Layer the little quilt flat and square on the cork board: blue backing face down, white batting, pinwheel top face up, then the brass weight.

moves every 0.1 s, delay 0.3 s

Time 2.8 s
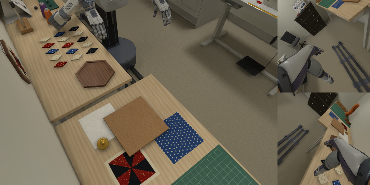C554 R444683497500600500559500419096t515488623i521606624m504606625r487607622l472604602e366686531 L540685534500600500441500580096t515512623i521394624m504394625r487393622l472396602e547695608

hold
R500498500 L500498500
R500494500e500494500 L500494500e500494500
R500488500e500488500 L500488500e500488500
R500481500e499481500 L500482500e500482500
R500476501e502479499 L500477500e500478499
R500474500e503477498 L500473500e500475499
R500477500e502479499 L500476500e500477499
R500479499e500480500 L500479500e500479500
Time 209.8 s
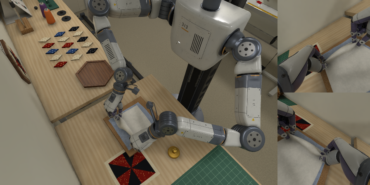C554 R479708359517597482427500431000t515536625i517553626m506544574r490540566l479539560e458619449 L503708329488597521587500549000t515462626i516445626m506456574r490460566l478461560e612676320

Rt502517494i502482493m500500497r500500497l501500497 Lt502482493m500500497l501499497
Ri500483493m500500497r500500497 Lm500500497r500500497
Rm500500497l501500498 Lm500500497r500500497l500500498
Rt502518494i497484493m500500497r500500497l500500498 Lm500500497r500500497l500500498
Rm500500497l500500498 Lm500500497r500500497l500500498
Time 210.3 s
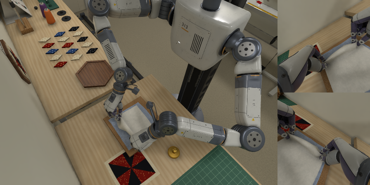C554 R479708359517597482427500431000t514537625i522550626m506544570r490540562l479539556e458619449 L503708329488597521587500549000t515463625i516447626m506456570r490460562l479460556e612676320

Rm500500497r500501497l500500498 Lm500500497l500499498
Rm500500497r500501497l500501498 Lm500500497r500499498l500499498
Rm500500497l500501498 Ll500499498
Rm500501498r500501498 Lm500499498r499499498
Rl500501499 Lr499499499l500499499
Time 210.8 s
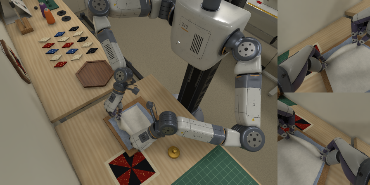C554 R479708359517597482427500431000t513537625i520550625m506544564r490541558l479540553e458619449 L503708329488597521587500549000t515463625i516447626m506456565r491459558l479459552e612676320

Rr500501499l500501499
Rr500502499l500501499 Lr500498499
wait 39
R501496501 L501496501
R503492503 L502493502
R504487505 L504488503
R506485506 L506485504
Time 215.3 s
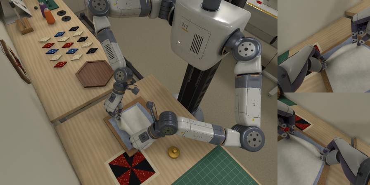C554 R479708359517597482427500431000t513537625i520550625m506545563r490543556l478542551e458618449 L503708329488597521587500549000t515463625i516447626m506455563r490457556l478458551e612676320

R507483506e501485505 L507482505
R508483507 L508482506
R509484508 L509483507
R509484508 L510484507
R510483508 L510484508
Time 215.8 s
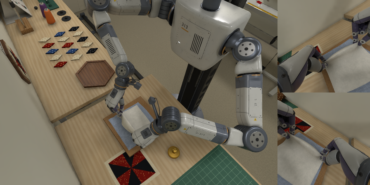C554 R482700362517597482427500431000t513537625i520550625m506545563r490543556l478542551e458613452 L505700331488597521587500549000t515463625i516447626m506455563r490457556l478458551e613673319

R510483507 L511484508
R511484508 L511483508
R511485508 L511483507
R511485508 L510483507
R511484507 L510484507
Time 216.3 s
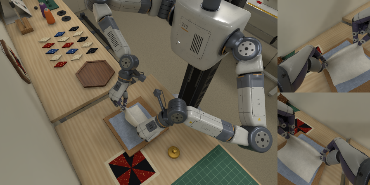C554 R487692366517597482427500431000t513537625i520550625m506545563r490543556l478542551e459607455 L511692335488597521587500549000t515463625i516447626m506455563r490457556l478458551e615671317

R511482507 L510483508
R510481507e505483505 L511481508e504489495
R510481507 L512481508
R511481508 L512481508
R510483507 L509484507
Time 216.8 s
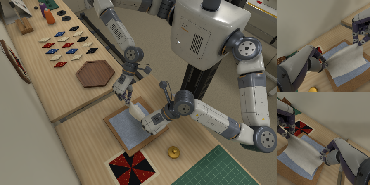C554 R492684370517597482427500432000t513537625i520550625m506545563r490543556l478542551e460602458 L516684339488597521587500549000t515463625i516447626m506455563r490457556l478458551e617667316

R507486505 L505485505
R502489502 L501489501
R497492498 L497492498
R490494494 L491495493500500501500
R485495490499500501500 L486496489
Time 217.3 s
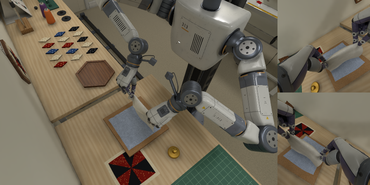C554 R496676372517597482427500431000t513537625i520550625m506545563r490543556l478542551e462596460 L520676341488597521587500549000t515463625i516447626m506455563r490457556l478458551e617664314

R481496487498500502500 L481497486499500502500
R480497486498500502500 L479497485499500502500
R479498486498500502500 L479498485498500502500
R480498486e500501498 L481499486498500502500
R481499487498500502500 L482500488499500502500
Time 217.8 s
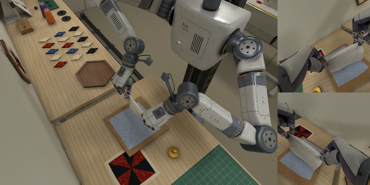C554 R488674367515597480427497431000t513537625i520550625m506545563r490543556l478542551e462596461 L511674336485597521587503549000t515463625i516447626m506455563r490457556l478458551e612663314

R483500487 L483500489499500503500
R484501489498500502500 L484501489
R483500488 L483501489499500502500
R483501489498500502500 L484501489499500502500
R484502489 L484502489499500502500
